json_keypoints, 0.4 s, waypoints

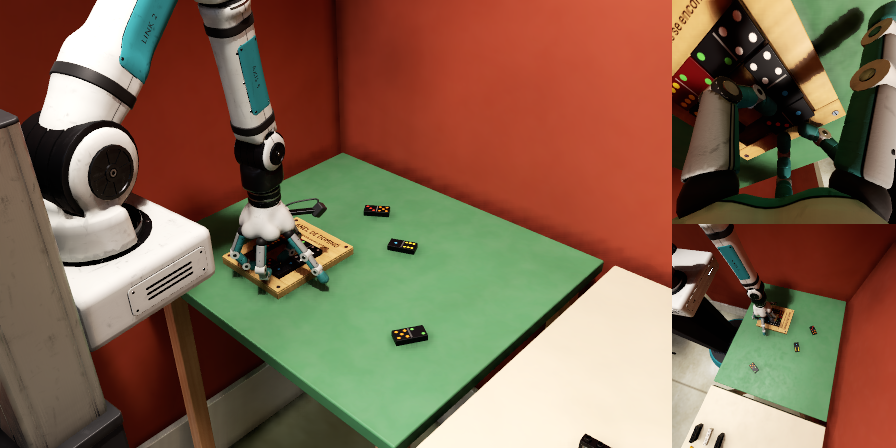R 417 59 780, -1 0 -100, -100 10 1, 36, tips 0 -26 132, 109 -35 133, 15 21 132, -15 20 133, -111 -37 131. Base. Camera -300 -720 1535, 64 55 -53, 63 -77 -3
{"arm": {"points": [417.8, 58.4, 900.2, 444.6, 56.1, 780.0, 389.4, 61.6, 780.4], "thumb": [0.0, -26.4, 132.3], "index": [108.7, -35.0, 133.0], "middle": [14.6, 21.0, 131.8], "ring": [-15.0, 20.4, 132.6], "little": [-110.9, -37.0, 130.8]}, "base": [0.0, 0.0, 0.000]}

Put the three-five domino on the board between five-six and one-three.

{"arm": {"points": [417.9, 59.7, 917.2, 444.8, 57.3, 797.0, 389.1, 62.8, 797.4], "thumb": [0.0, -25.4, 132.2], "index": [111.7, -36.0, 130.0], "middle": [14.8, 21.2, 131.9], "ring": [-14.6, 20.8, 132.0], "little": [-112.9, -36.9, 129.8]}}
